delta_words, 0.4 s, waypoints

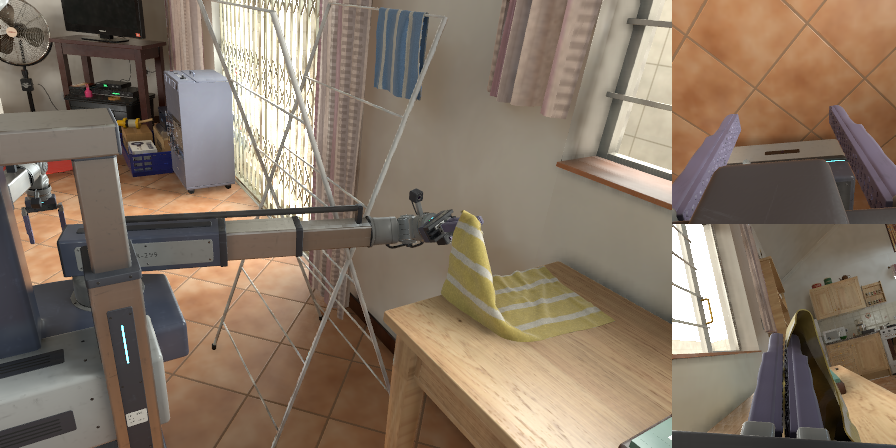R 304 417 906, 41 -47 -78, -74 32 -59, 2. L -871 766 1398, 0 100 0, 88 0 47, 80. Camera 1343, 2 43 90, 100 -5 0

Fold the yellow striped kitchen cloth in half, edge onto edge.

R right 82 up 2 away 36 tipnear 11 cw 7 tipleft 18 close 2 L right 0 tipaway 0
